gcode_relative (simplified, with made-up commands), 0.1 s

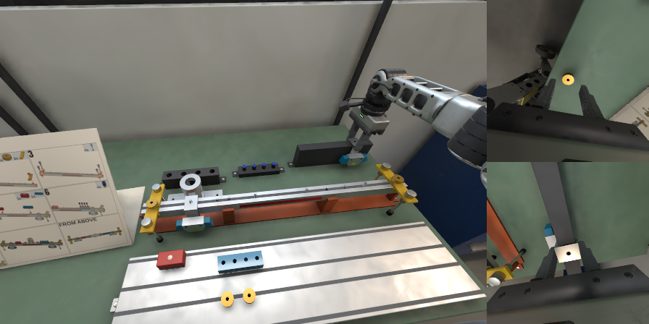R 567 -448 87, 0 0 -100, 100 -1 0, 41. L 148 389 50, 3 -11 -99, 97 26 0, 46. Base. Head -7 46. Camera 120 -10 502, 69 -8 -72, -12 -99 0

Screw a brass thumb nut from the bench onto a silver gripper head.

T1 G91 G1 X0.0 Y0.0 Z4.5 A0.0 B0.0 C0.0 S30.7
T2 G91 G1 X0.3 Y0.0 Z-4.1
